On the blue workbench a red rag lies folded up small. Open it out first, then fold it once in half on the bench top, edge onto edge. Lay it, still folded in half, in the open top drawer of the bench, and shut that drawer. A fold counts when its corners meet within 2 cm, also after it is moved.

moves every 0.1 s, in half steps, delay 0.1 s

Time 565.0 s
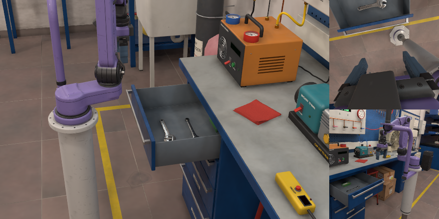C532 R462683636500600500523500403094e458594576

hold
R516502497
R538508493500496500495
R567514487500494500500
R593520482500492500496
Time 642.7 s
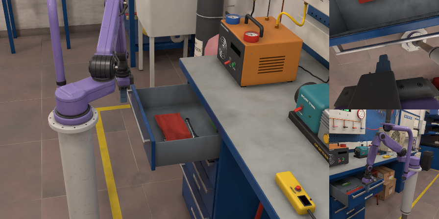C532 R458755671500600500523500403000e456635649

R497530500
R500510500
hold
hold
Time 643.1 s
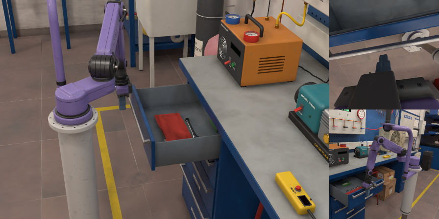C532 R457763670500600500523500403000e456641652

R510498502
R522500505
R539500510500500497500
R553500512502500493500
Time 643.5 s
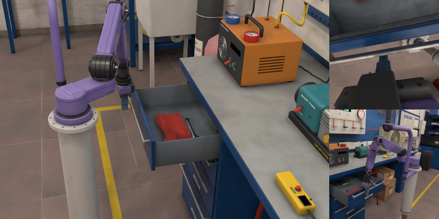C532 R461763671500600500523500403000e458641651

R565502514503500488500
R582504519505500481500
R587504520507500477500
R589504521506500475500
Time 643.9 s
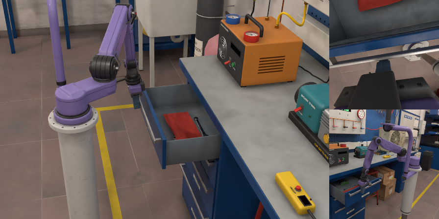C532 R476763675512599503523500403000e464643650

R589504521506500472500
R590504523508500468500
R590502523510500464500
R590502523510500464500
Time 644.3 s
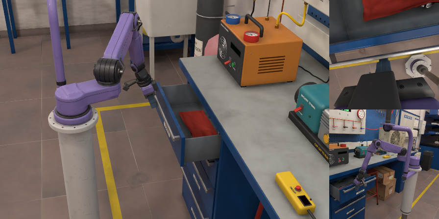C532 R496765679534594508523500403000e470650646

R586500521509500467500
R583500521509500470500
R580500520507500471500
R579500519506500472500
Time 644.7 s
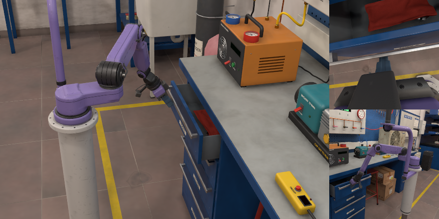C532 R515765684557581514523500403000e474660642

R571500518505500478500
R564498516505500483500
R547498511503500488500
R531498506
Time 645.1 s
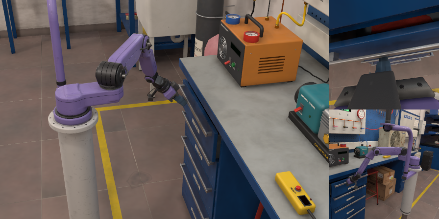C532 R530765687569571516523500403000e479669640

R517498505
R511498504
hold
hold
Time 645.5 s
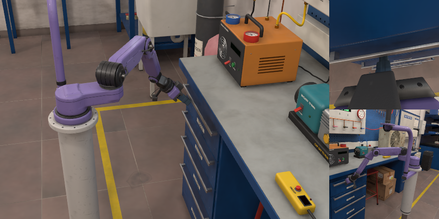C532 R534765688570570516523500403000e481671640

hold
hold
hold
R497502500
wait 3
R503500500
R508500501
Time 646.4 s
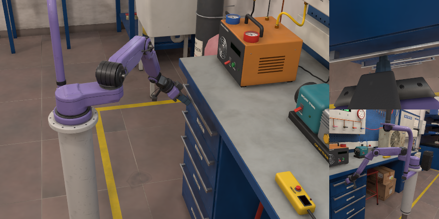C532 R533765688570570516523500403000e481672640

R510500502
R510500502
R512498503
R515498503
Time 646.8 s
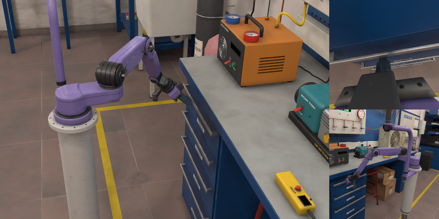C532 R534765689570570517523500403000e482672640

R520496502
R521494504
R524494504
R500500500500500500500
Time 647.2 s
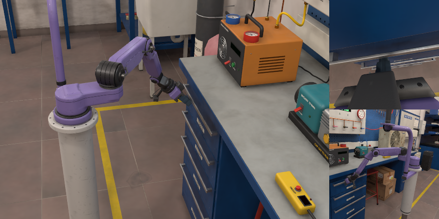C532 R535766689569570516523500403000e482673640

hold
hold
hold
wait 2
R482494497500500500513
